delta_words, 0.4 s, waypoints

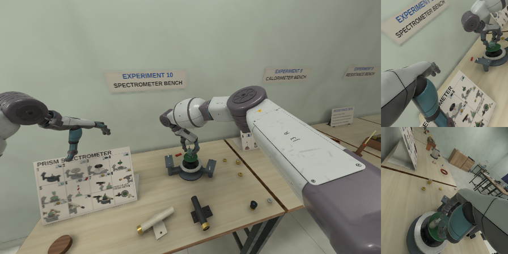R -5 525 643, 0 100 -1, 95 0 -31, 29, tips 22 32 153, 34 81 155, 9 82 154. L -446 351 461, 0 100 1, -20 1 -98, 119, tips 22 38 135, 30 -153 136, 5 -155 138. Base. Head -9 29. Camera 1558, 0 48 88, 100 0 0

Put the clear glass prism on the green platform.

R right 2 down 9 near 4 tipaway 0 close 15t502516496i499492498m500492498 L right 0t500500500m500500500 B500500500 E500500
